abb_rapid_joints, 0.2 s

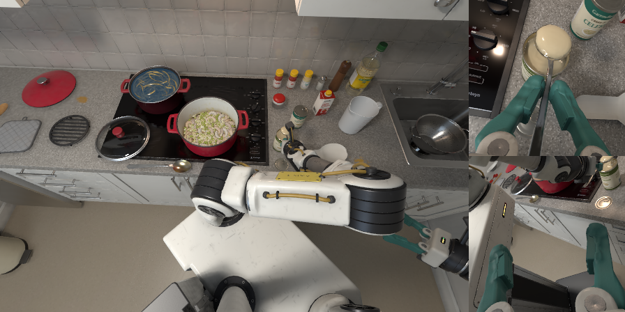R joints 44 23 17 129 -132 -85 -133, 320 -143 1252, -11 94 -32, 95 0 -32, 72. L joints -60 63 -45 131 34 -15 -130, 431 229 1056, 52 52 -67, 71 -71 0, 5. Torso joints 883. Camera -16 45 1765, 31 35 -89, 74 -67 0
T_ROB_R: MoveAbsJ [43.6,22.7,17.2,129.0,-131.9,-84.7,-132.7], vmax, fine, tool0;
T_ROB_R: g_MoveTo 72.0;
T_ROB_L: MoveAbsJ [-60.0,63.4,-44.9,130.5,33.6,-14.6,-129.6], vmax, fine, tool0;
T_ROB_L: g_MoveTo 5.1;
Set_torso [882.5];

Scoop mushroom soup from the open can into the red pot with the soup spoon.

T_ROB_L: MoveAbsJ [-60.1,63.6,-45.0,130.6,33.5,-14.6,-129.7], vmax, fine, tool0;
T_ROB_L: g_MoveTo 0.1;
